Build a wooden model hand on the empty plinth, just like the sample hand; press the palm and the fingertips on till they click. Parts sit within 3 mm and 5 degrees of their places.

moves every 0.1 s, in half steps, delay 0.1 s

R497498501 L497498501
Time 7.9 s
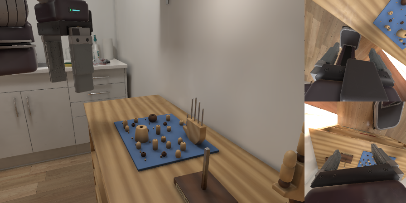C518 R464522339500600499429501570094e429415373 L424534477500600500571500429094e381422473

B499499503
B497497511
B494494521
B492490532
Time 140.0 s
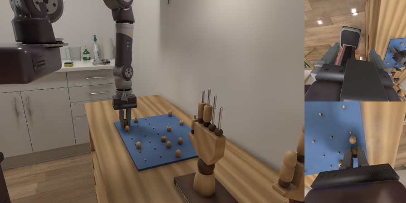C518 R472593454500600500405500468018e470466451 L383534468500600499600500508094e357423432

R515412474e509416468 Le502500501
R524410459e520414458 Le500500500
R532414447
R535422437
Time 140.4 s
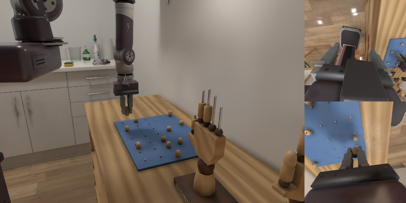C518 R475576449500600500405501468018e471449444 L383534468500600499600500508094e357422432

R538428432
R540432428
R544436426
R548438424
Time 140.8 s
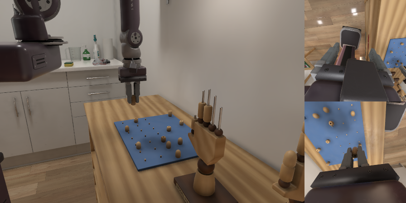C518 R484560434501600500405501468018e474434428 L383534468500600499600500508094e357423433

R550440420
R550444420500500500500
R550446420
R549448417
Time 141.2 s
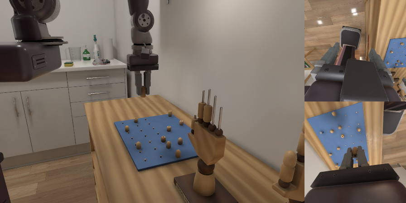C518 R495547418500600501405501468018e473424412 L383534468500600499600500508094e357423433

R552448417
R552452417
R552454417
R553454415
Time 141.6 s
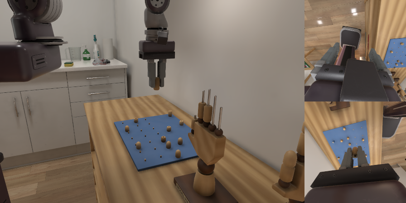C518 R506537400500600501405501468018e471419400 L383534468500600499600500508094e357423433

R551456414
R552458412
R555462412
R556466413
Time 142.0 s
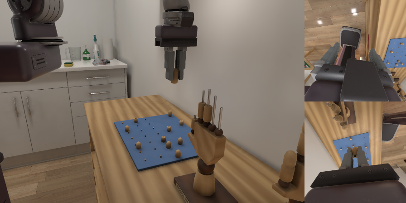C518 R517527382500600501405500468018e471418390 L383534468500600500600500508094e357423432

R557472411
R554484413
R550500420
R534518443
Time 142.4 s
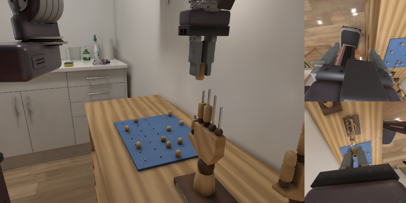C518 R529522363500600500405500468018e476424381 L383534468500600500600500508094e357423432

R518530469
R507522488
hold
R497498501500500500500
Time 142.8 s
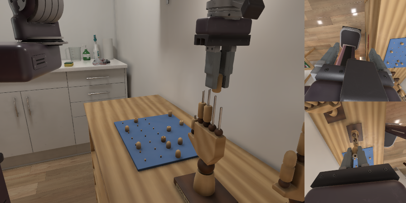C518 R535527355500600500405500468018e481431376 L383534468500600500600500508094e357422432

hold
hold
hold
hold
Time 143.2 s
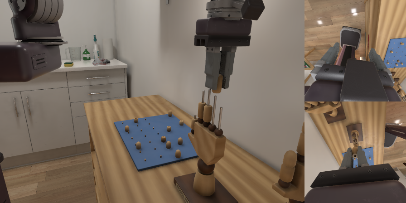C518 R535527355500600500405500468018e481431376 L383534468500600500600500508094e357422432

R496498502
hold
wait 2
R497500501
R496504502
